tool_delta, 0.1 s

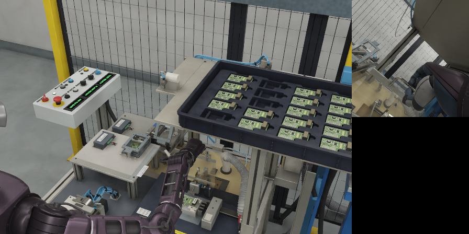R 72 957 1143, 24 82 52, 34 -57 75, 4, tips 14 26 90, 15 47 92, 5 37 62, -9 34 55, -18 32 50. Camera 1212, 0 57 82, 100 0 0

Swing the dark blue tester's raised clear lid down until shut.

R500500500500500500499t501502500i501498499m500500500r500500500l500500500
